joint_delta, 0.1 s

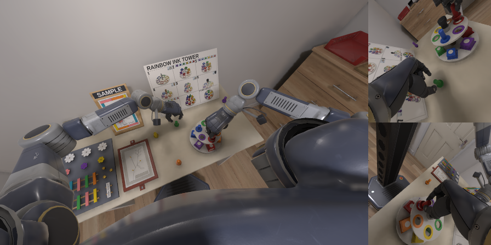R joints 83 76 -103 114 112 -76 -82, 284 -209 139, -2 5 -100, -32 95 5, 4, tips 16 32 124, 16 57 126, 7 45 63, -10 42 56, -22 42 51. L joints 22 66 -94 81 87 -46 -33, 450 -67 76, 1 -5 -100, -8 100 -6, 18, tips 15 -24 125, 15 -71 126, 6 -43 74, -10 -40 66, -21 -39 59. Torso joints 611. Base. Head -15 60. Camera 98 -19 655, 48 -13 -87, -26 -96 0

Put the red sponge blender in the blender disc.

R503495496497502498495496t501511497i502489496m500500500r500500500l500500500 L500500500500500500500501t500501500i500500500m500500500r500499500l500500500 B500500500 E500500
